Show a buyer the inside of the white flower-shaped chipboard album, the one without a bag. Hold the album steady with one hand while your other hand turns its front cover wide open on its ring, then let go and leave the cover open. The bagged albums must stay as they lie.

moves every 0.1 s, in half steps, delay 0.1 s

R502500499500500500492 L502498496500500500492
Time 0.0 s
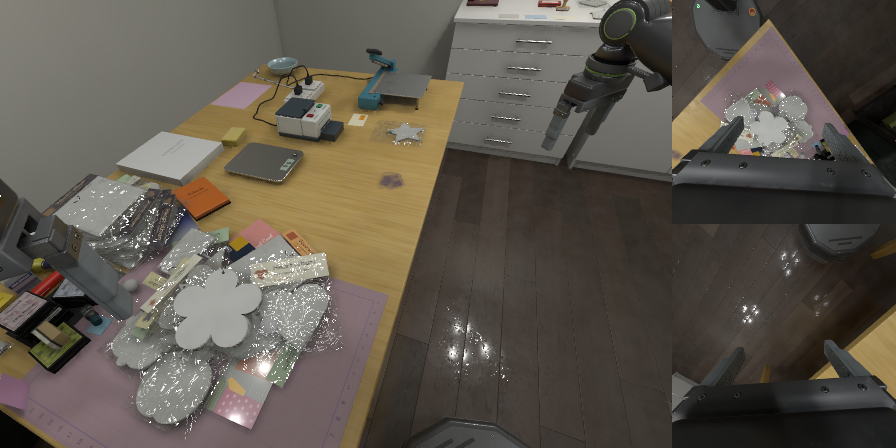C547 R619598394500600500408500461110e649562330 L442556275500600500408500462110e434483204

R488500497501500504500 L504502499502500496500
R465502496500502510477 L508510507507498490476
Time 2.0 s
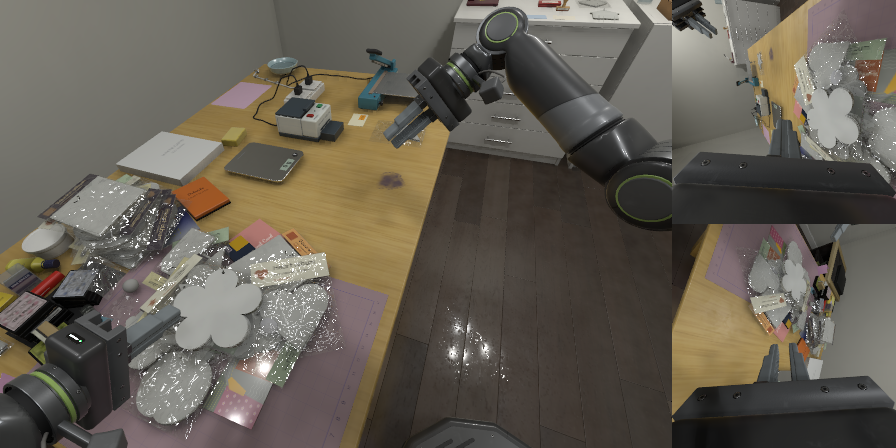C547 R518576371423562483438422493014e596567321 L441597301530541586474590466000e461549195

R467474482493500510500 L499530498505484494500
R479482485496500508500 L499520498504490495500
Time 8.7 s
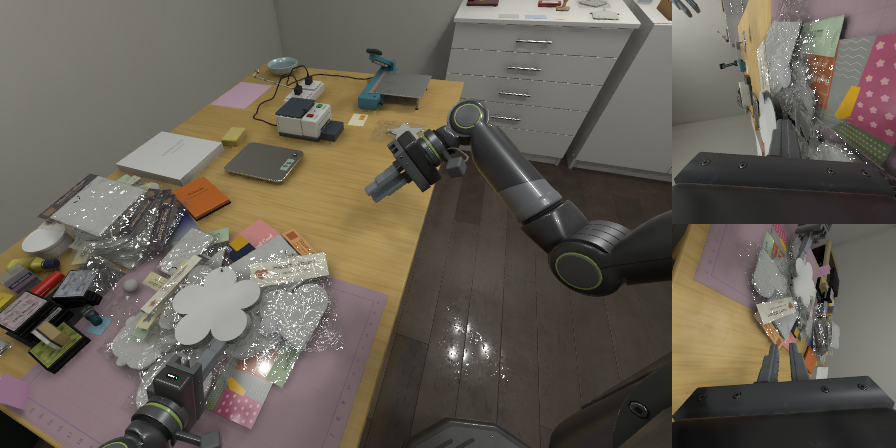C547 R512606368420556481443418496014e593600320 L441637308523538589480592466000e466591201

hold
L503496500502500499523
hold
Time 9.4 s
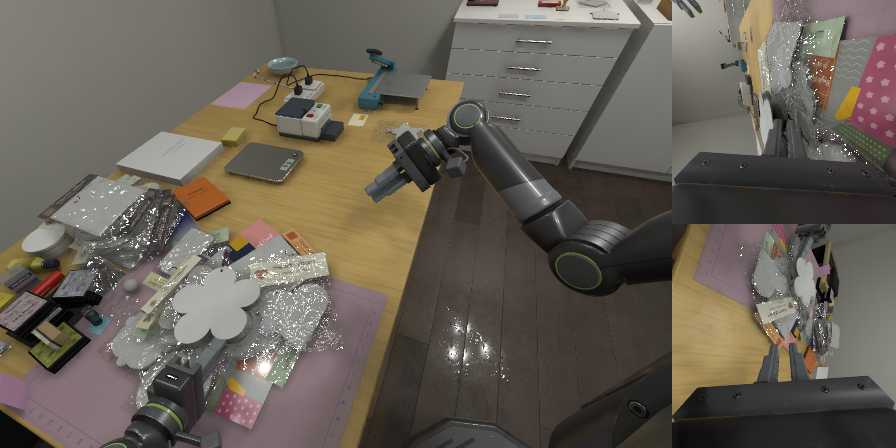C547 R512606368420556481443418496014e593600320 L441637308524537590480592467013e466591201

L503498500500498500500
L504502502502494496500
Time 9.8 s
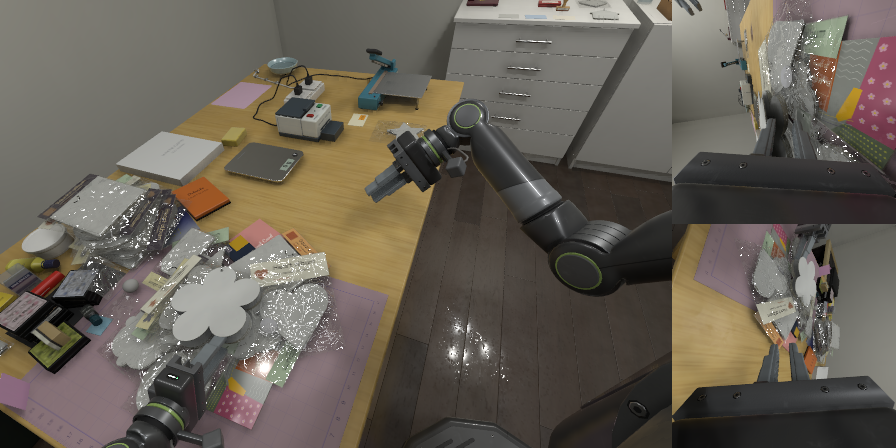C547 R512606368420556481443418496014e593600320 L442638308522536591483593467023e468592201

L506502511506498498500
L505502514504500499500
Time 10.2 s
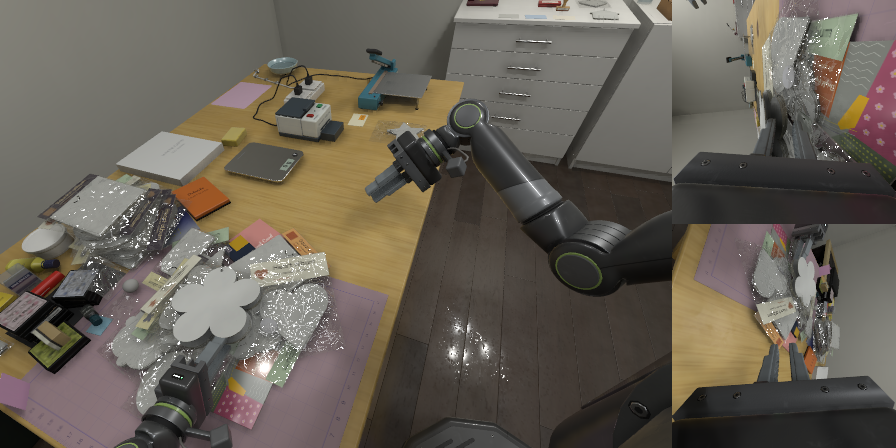C547 R512606368420556481443418496014e593600320 L442639311521532592486594470023e469595204

L505498514502500499500
L503492508505500494500
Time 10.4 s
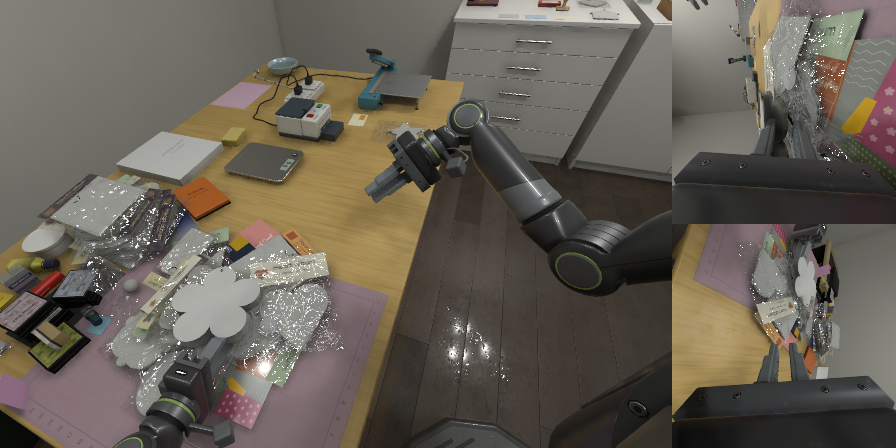C547 R512606368420556481443418496014e593600320 L443639312522531592486595471023e470595205

L498484501510500487500
L496478498515500484500
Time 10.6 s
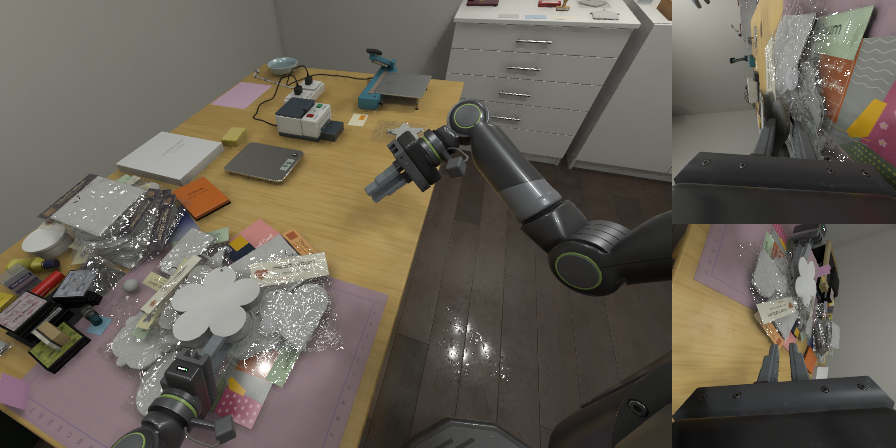C547 R512606368420556481443418496014e593600320 L443638313523528593489596474023e469596206

L496474498517498483500
L496474498517498483500
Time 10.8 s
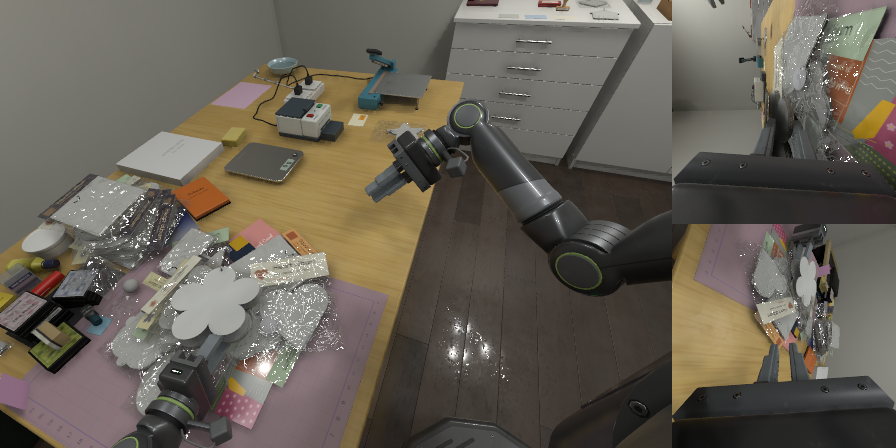C547 R512606368420556481443418496014e593600320 L442636313525521595496598480023e469596207

L498476497515500484500
L499482498510500487500
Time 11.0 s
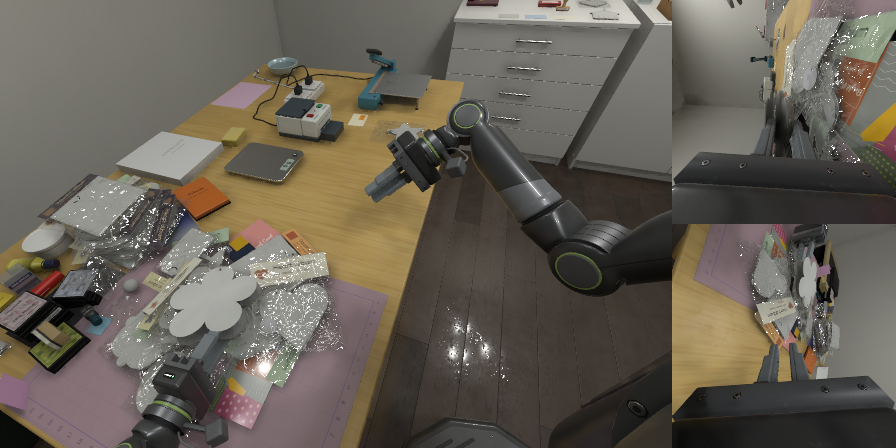C547 R512606368420556481443418496014e593600320 L441633313525513596503599486023e469596208

L500488500507500492500
L502494499
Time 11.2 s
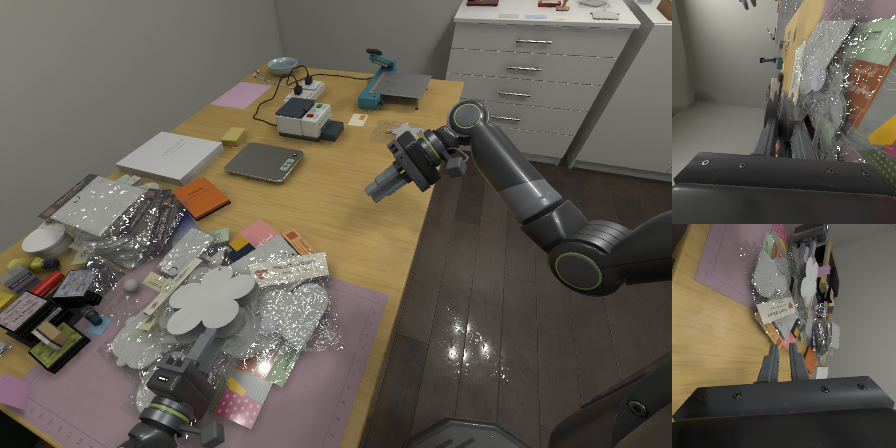C547 R512606368420556481443418496014e593600320 L441632313526509596507599489023e469596208

L502498499502500499500
L503498498500500500490
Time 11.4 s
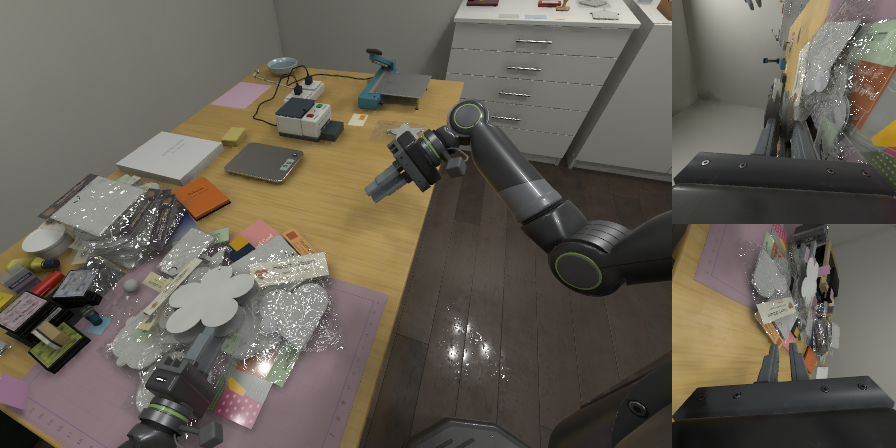C547 R512606368420556481443418496014e593600320 L441631313526508596508599490023e469596208

L503498498500500500490
L502498499500500500490
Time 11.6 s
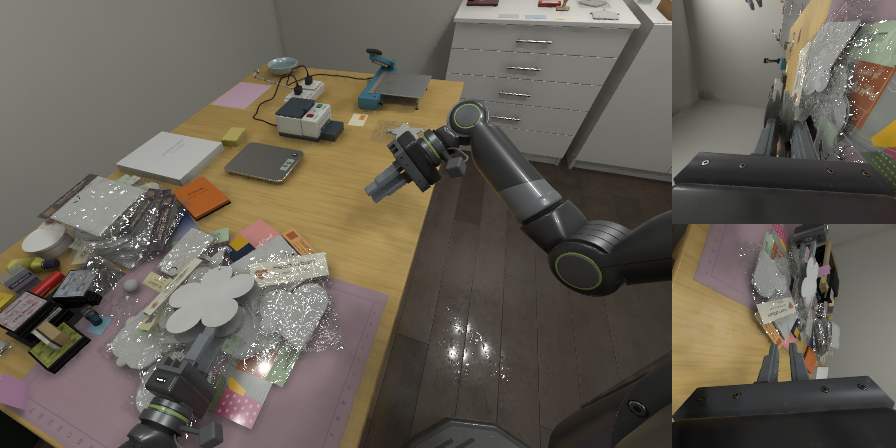C547 R512606368420556481443418496014e593600320 L441631313526508596508599490023e469596208

hold
L503496500501500502491
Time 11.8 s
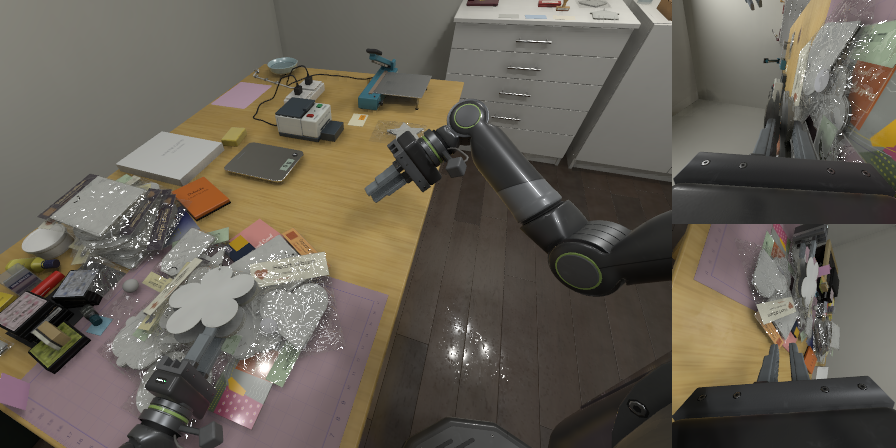C547 R512606368420556481443418496014e593600320 L441631313526507596508599490013e469596208

L504496499501500502493
L503498498500500500493
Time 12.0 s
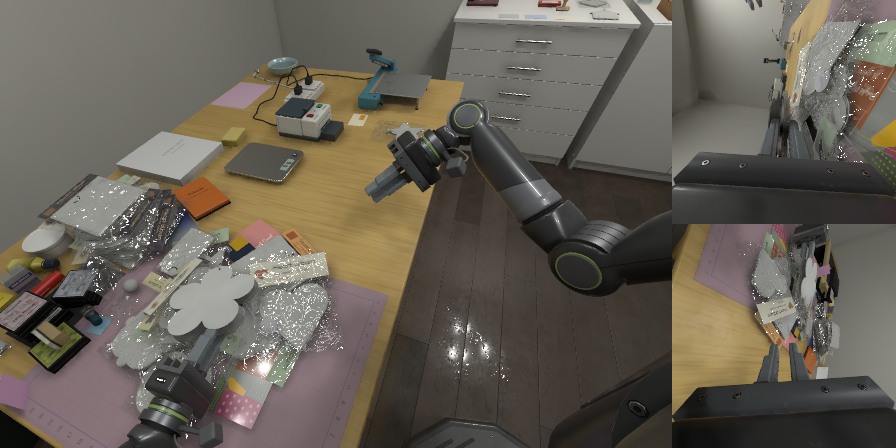C547 R512606368420556481443418496014e593600320 L441631313526507596508599491013e469596208

hold
hold
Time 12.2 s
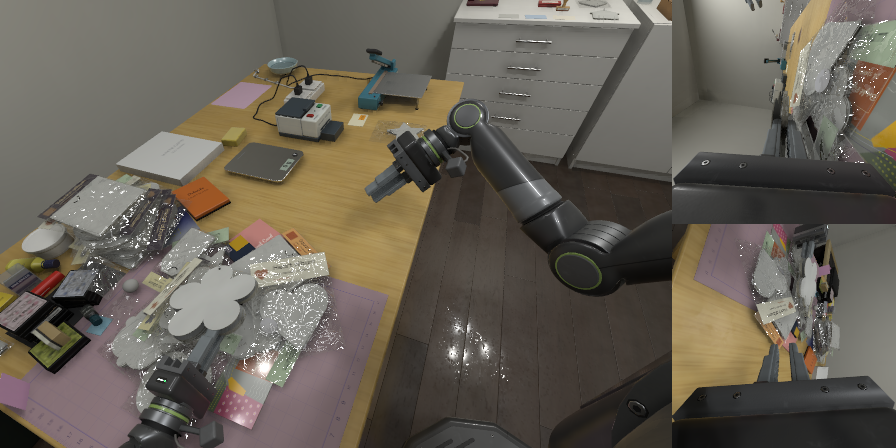C547 R512606368420556481443418496014e593600320 L441632313526507596508599490008e469596208

hold
hold
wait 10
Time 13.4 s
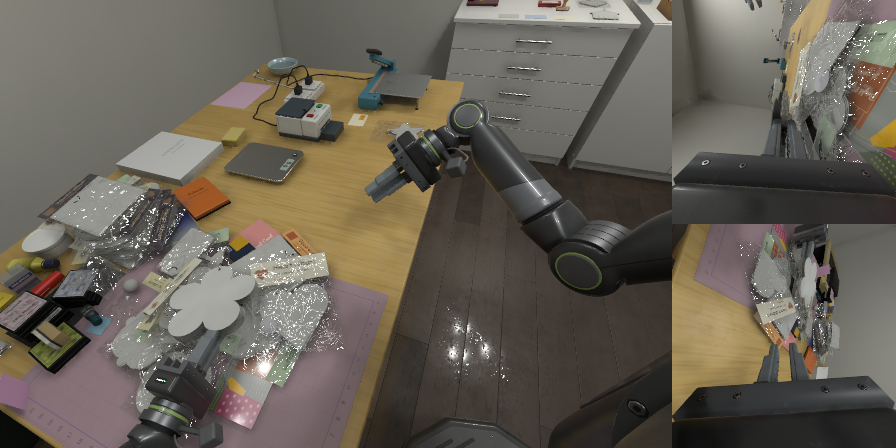C547 R512606368420556481443418496014e593600320 L441632313526508596508599490007e469596208

hold
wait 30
L504482502
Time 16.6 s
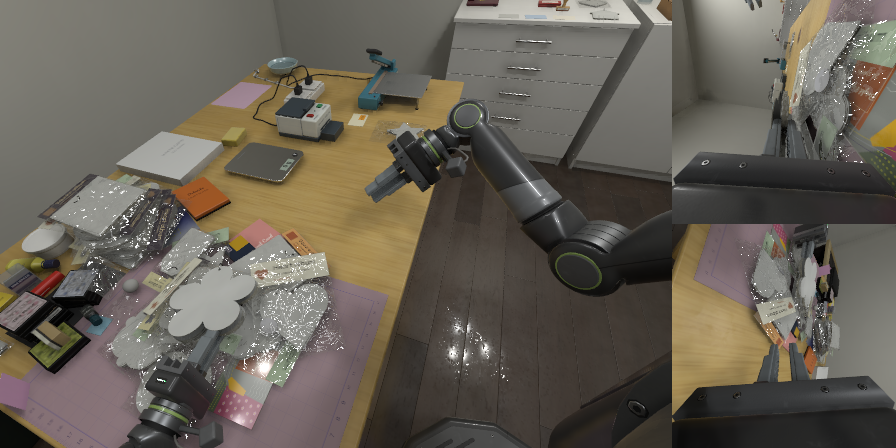C547 R512606368420556481443418496014e593600320 L441632313526508596508599490007e469596208

L510464507
L524452519503504500500
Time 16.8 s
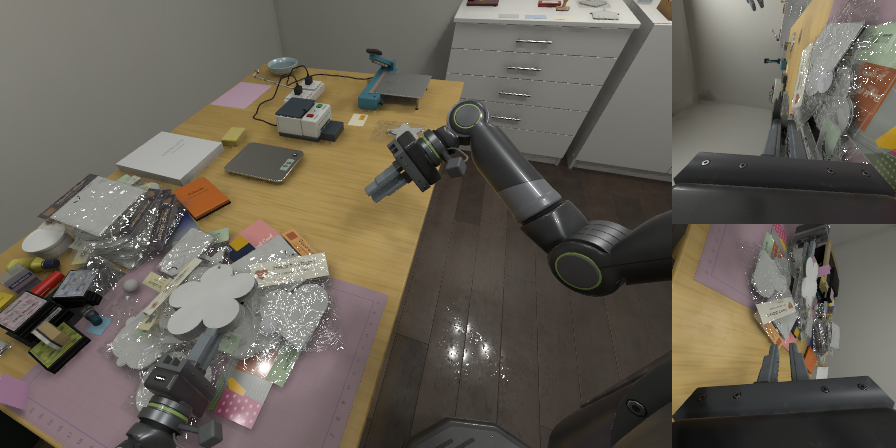C547 R512606368420556481443418496014e593600320 L442628314526508596508599490007e468595207

L539448533504506502500
L558450552504508502500
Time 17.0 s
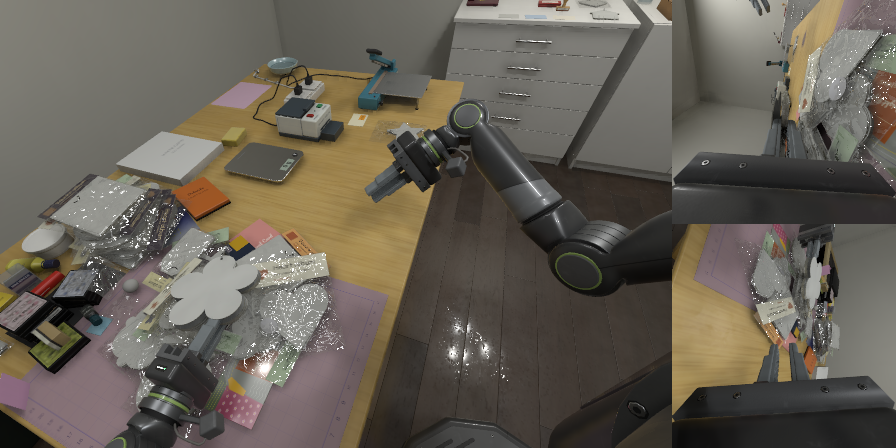C547 R512606367420556481443418496014e593600320 L444624316528507596508599491007e468595206

L572458564506510501500
L578468569506510501500
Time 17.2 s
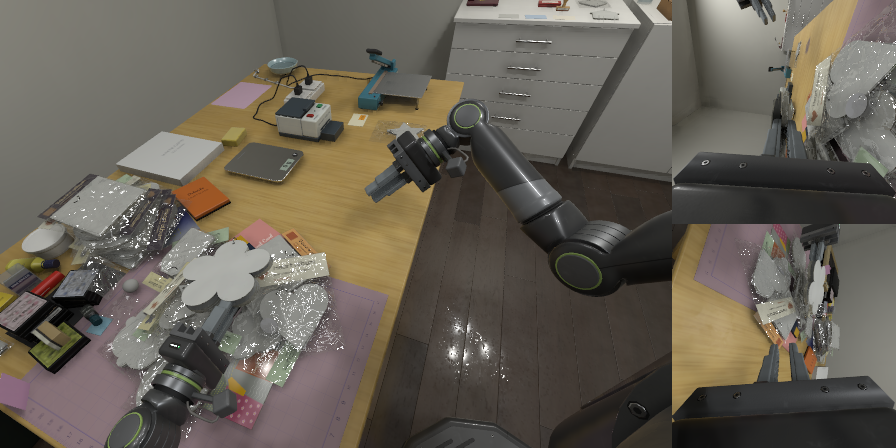C547 R512606368420556481443418496014e593600320 L453618324531505595507599492008e471598210

L580478568506510501500
R499500498 L581484569506512501500
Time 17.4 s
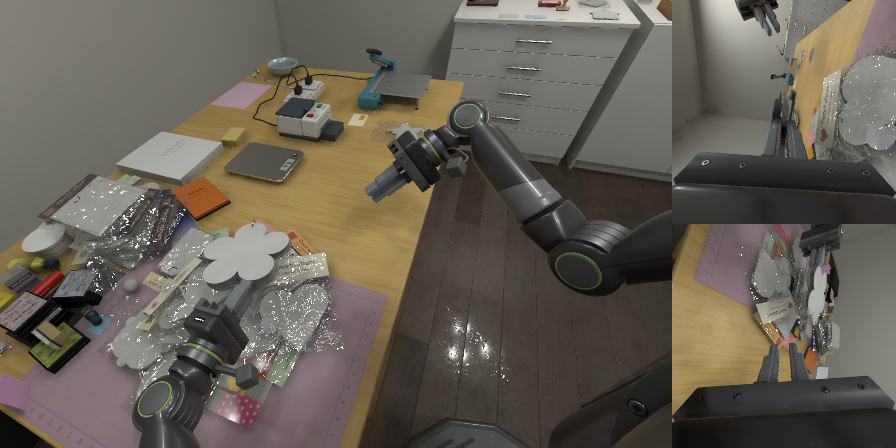C547 R512606368420556481443418496014e593600320 L462616332535504594506600494008e475602216

R492502496 L580488571506512501500
R486504495 L580492571506512501500
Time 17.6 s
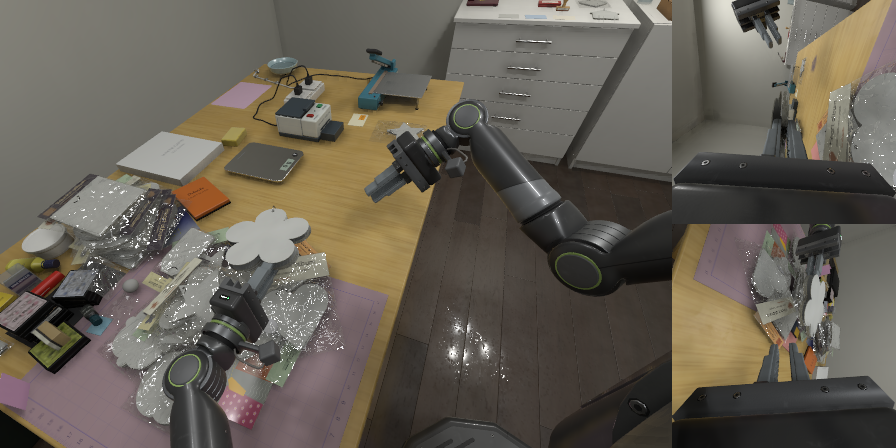C547 R511607367420556481443418496014e592600319 L470615340539502592506600495008e480606223

R484506495 L580494568506512501500
R482506496 L574494562506510501500
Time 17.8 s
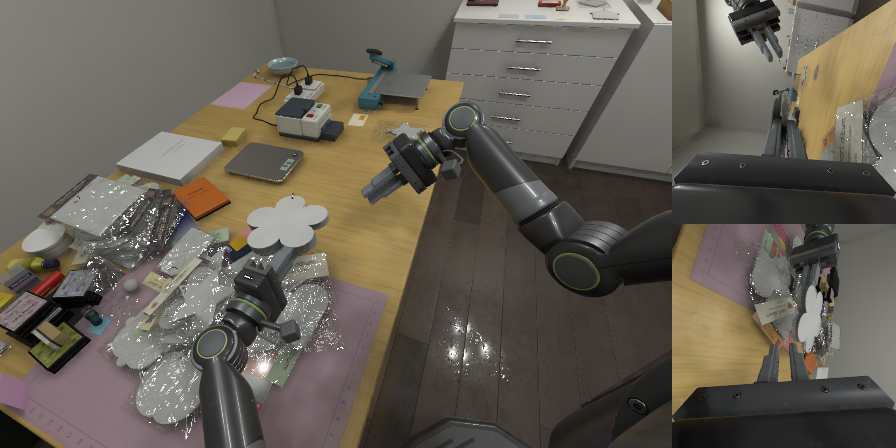C547 R509608367420556480443418496014e591600319 L479615348543500590506600497008e485609232

R484506495 L562496554504508502500
R486504495 L551498542503508500500
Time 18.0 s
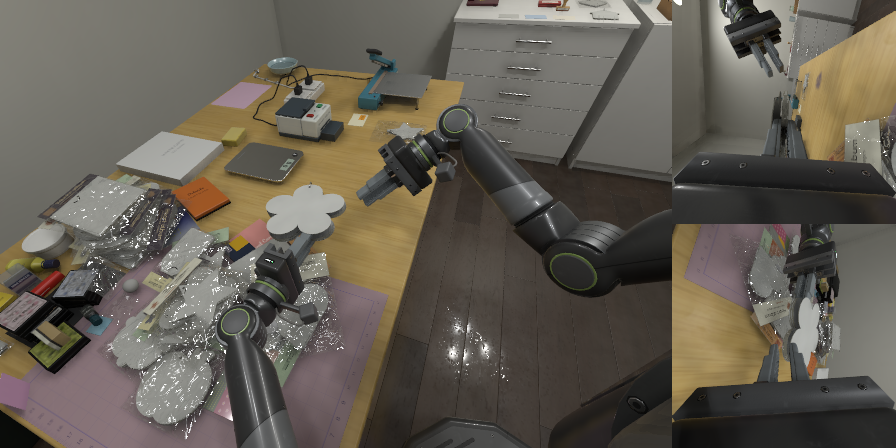C547 R508608367420556480443418496014e590600319 L484614353545499589505600498008e488610235

R489504496 L541498532503506500500
R495502496 L527498523
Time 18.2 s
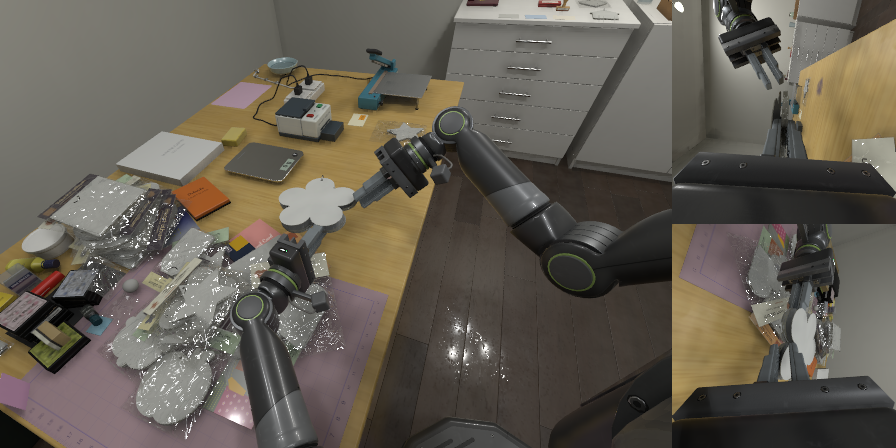C547 R506609367420556480443418496014e589599318 L489614358548498588505600499008e491611241

R498500497 L518498514501502502500
L511498504
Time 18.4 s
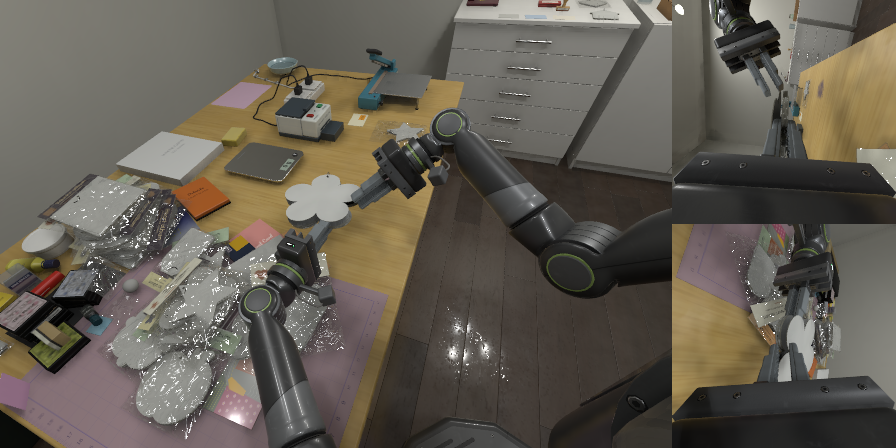C547 R505609366420556480443418496014e588599318 L492615360549498587505600499008e494612244

hold
hold
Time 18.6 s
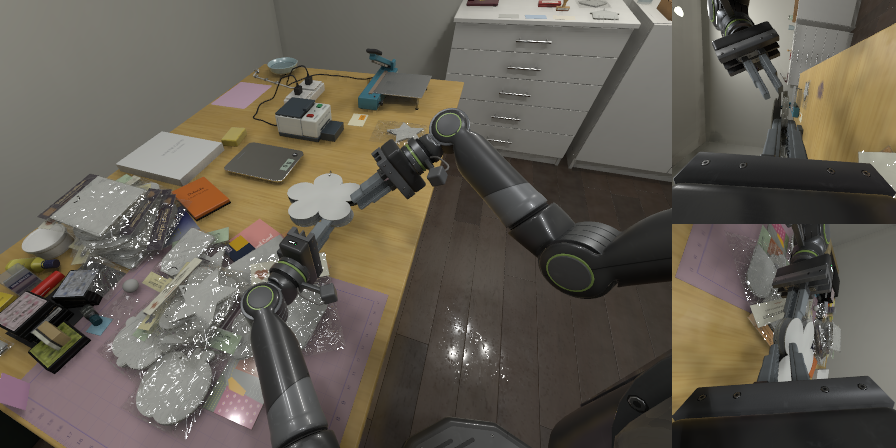C547 R505609366420556480443418496014e588599318 L492615360549499587504600499008e494612245

L502496499502500499500
hold
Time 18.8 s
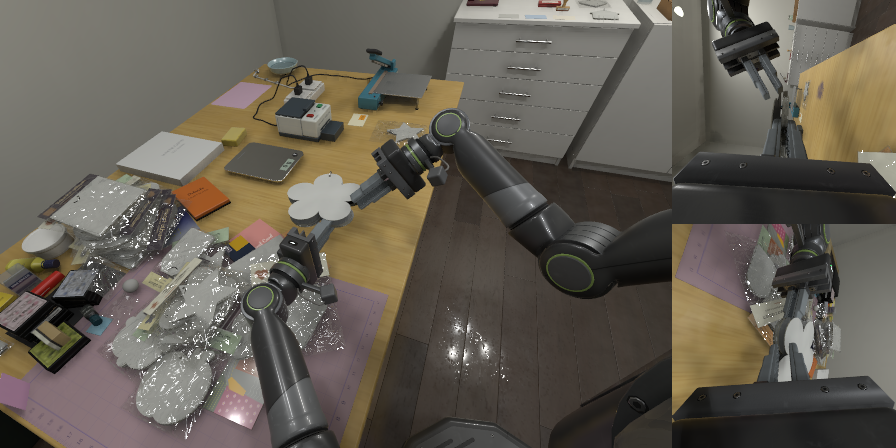C547 R505609366420556481443418496014e588599318 L492615360549498587505600499008e494612245

hold
R492504499498500501500
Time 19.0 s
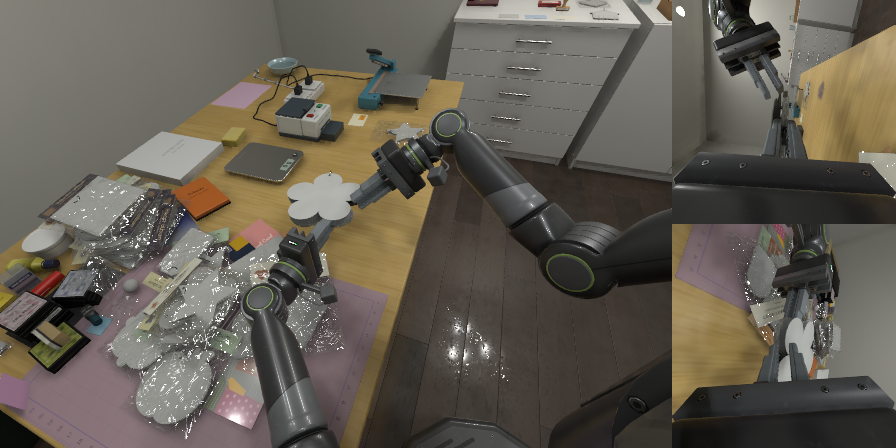C547 R505609366420556481443418496014e588599318 L492615360549498587505600500008e494612245

R482510496
R481506494498500501500
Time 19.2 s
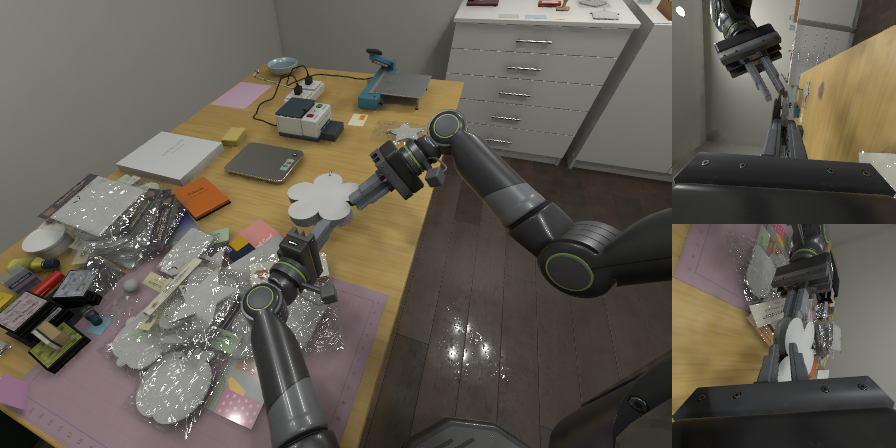C547 R503611366420556480444418497014e587598318 L492615360549498587505600499008e494612245

R488502494
R493498498
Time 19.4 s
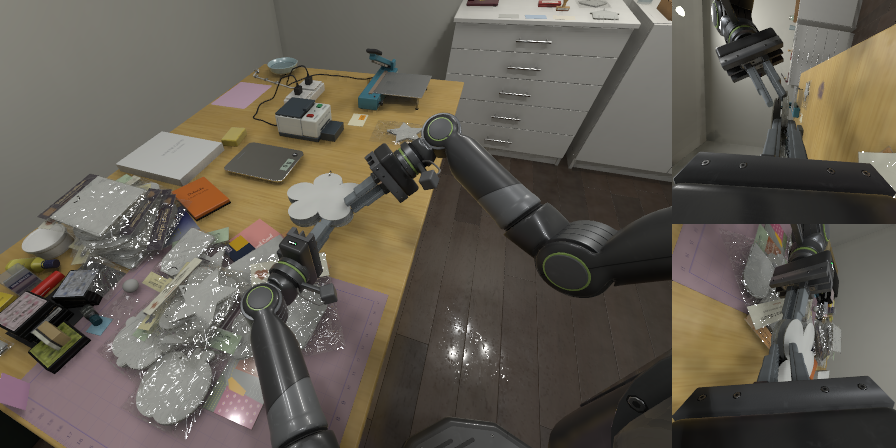C547 R501611366420556480443418497014e586598318 L492615360549498587505600499008e494612245

R495496496
R493492498496500501500
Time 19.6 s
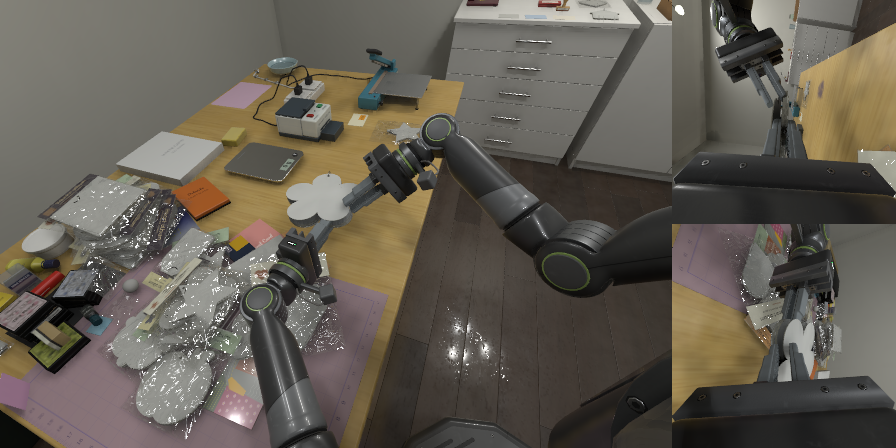C547 R501611366420556480443418497014e585598318 L492615360548498588505600499008e494612244

R490488497491500504500
R490484497487502510500
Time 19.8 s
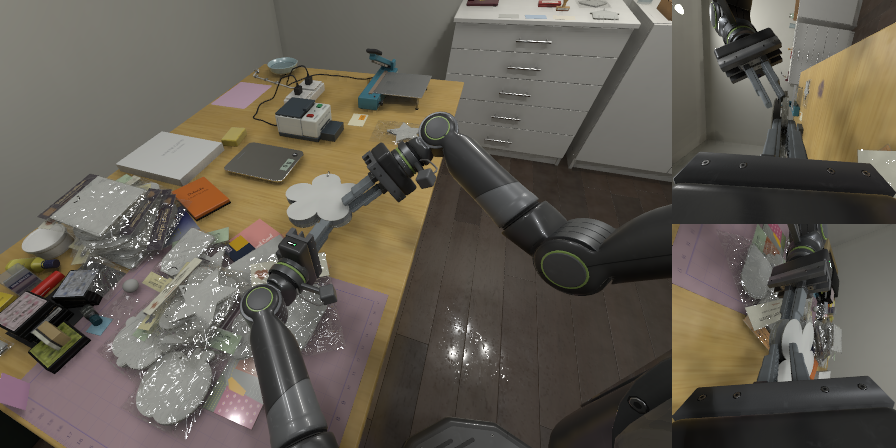C547 R500610366420555478444417500015e585597319 L492615360548498588505600500008e494612244

R489478498480504517500
R488470501472506526500
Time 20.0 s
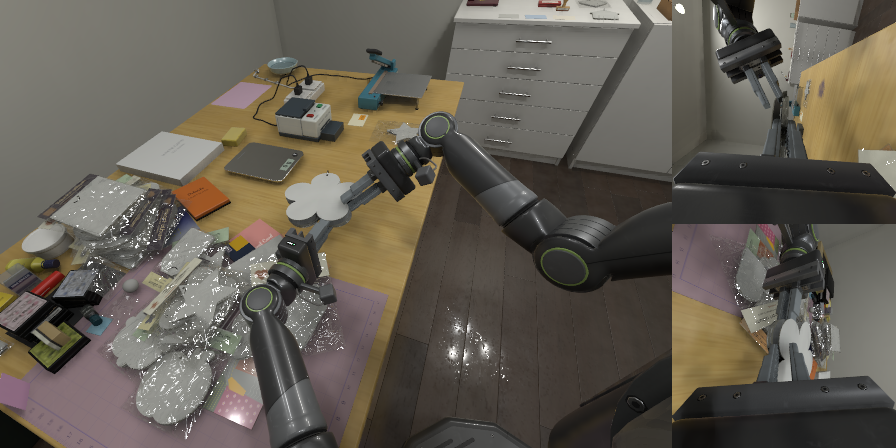C547 R500609366417550476447415506015e586597320 L491614360548498588505600500008e494612244

R488462504465508536500
R494460509459512543500
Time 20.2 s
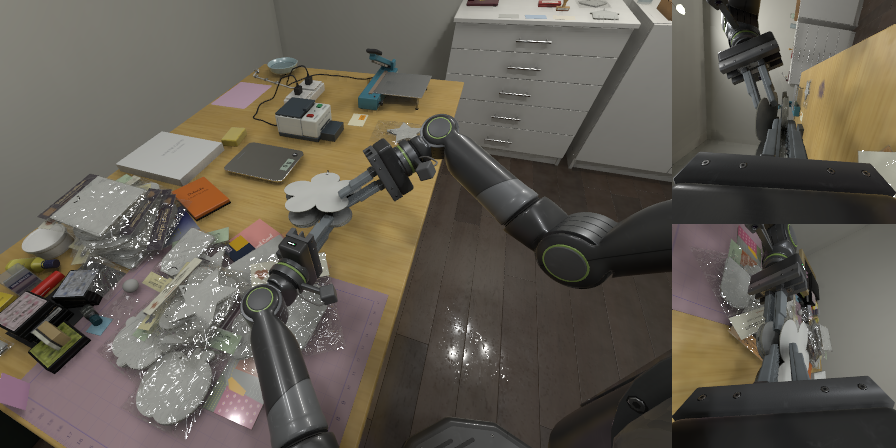C547 R498605367410535473459411519014e588597322 L492615360548498587505600500008e494612244

R499458516453516545500
R502456523449520542500
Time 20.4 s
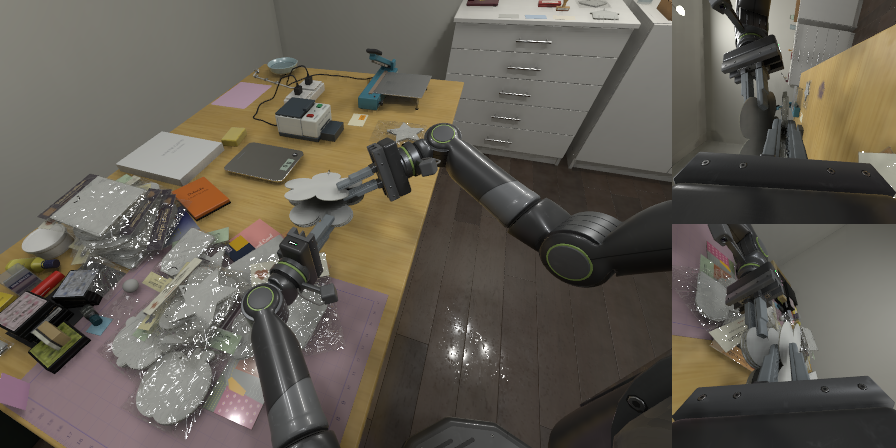C547 R497602368406520473471410532014e589598322 L492615360549498587505600500008e494612245

R505454526445522540486
R507454532443522534500
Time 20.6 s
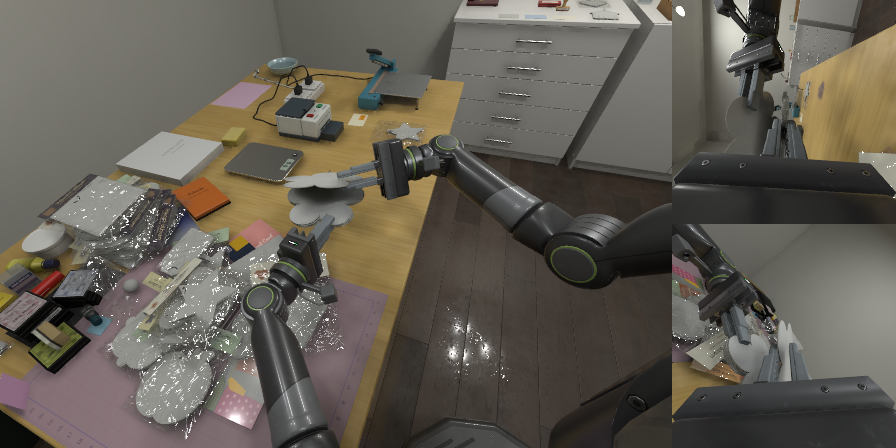C547 R497596372402496481493418556014e592599321 L492615360549498587505600499008e494612245

R509456538443520530500
R511460544441514521500
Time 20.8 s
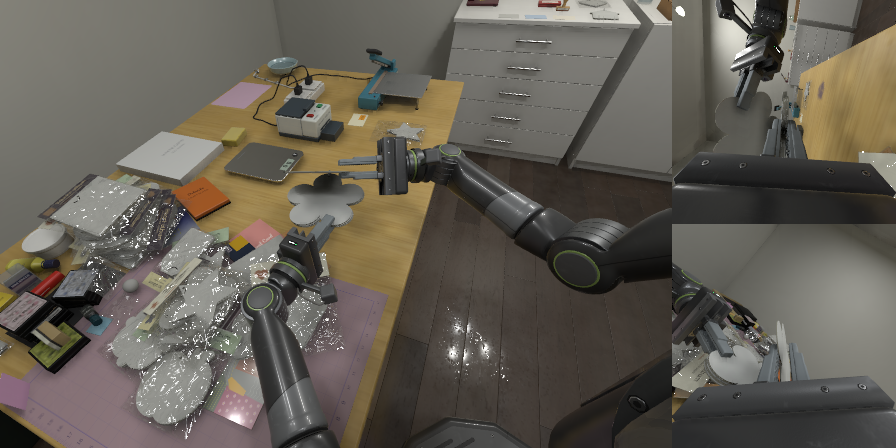C547 R498591376402481491506432573002e592600320 L492615360549498587505600499008e494612245

R510464550441508514500
R510470554443504510500
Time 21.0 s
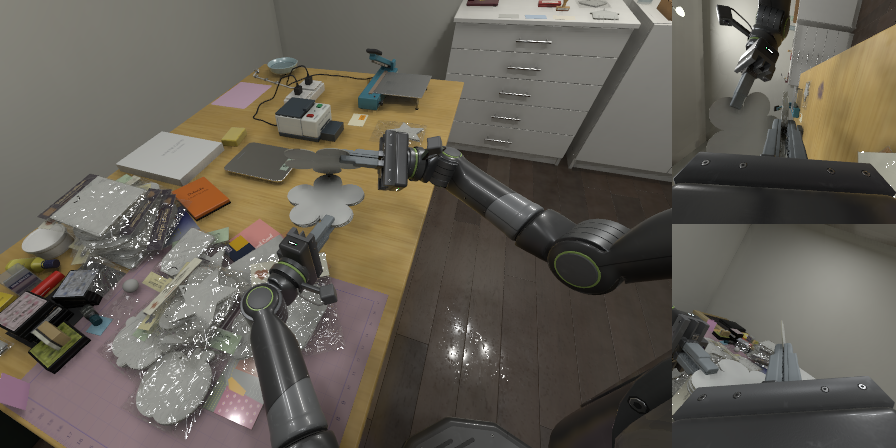C547 R499588380403476497511446584000e592600320 L492615360549498587505600499008e494612245

R510476557443504510500
R512482560443504510500
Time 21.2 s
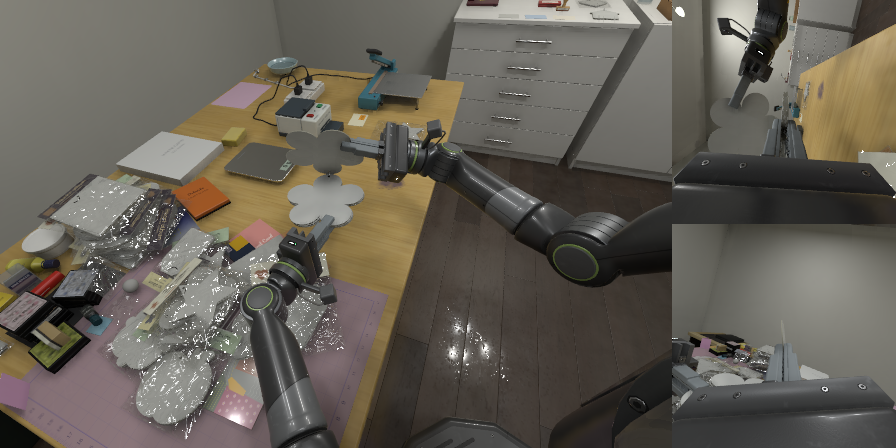C547 R499585387404473503513466593000e593599322 L492615360549498587505600499008e494612245

R512488560443504510500
R512496560443504510500
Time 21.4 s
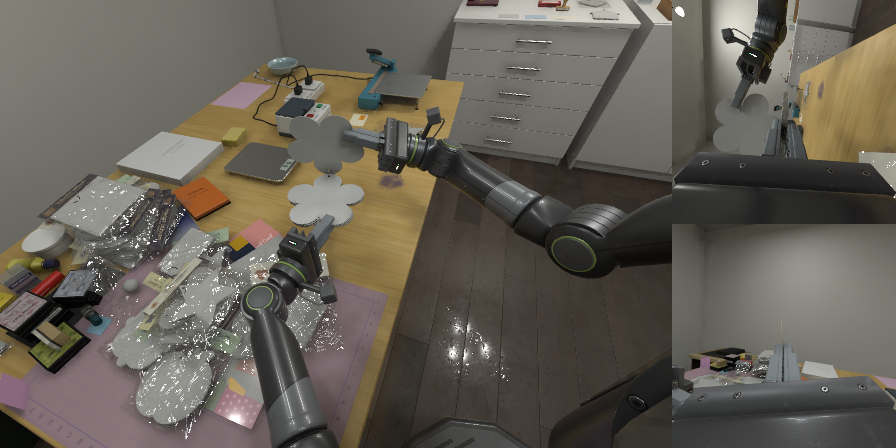C547 R501584394405471511515488598000e593597325 L492615360549498587505600499008e494612245

R514504559443504510500
R514510559443506510500
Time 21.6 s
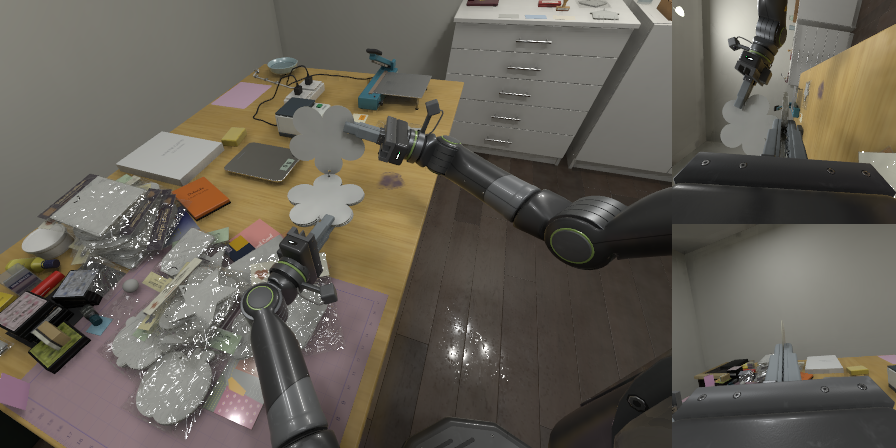C547 R502584402406471520516517597000e593595329 L492615360549498587505600499008e494612245

R514518559443506510500
R514524556443504510500
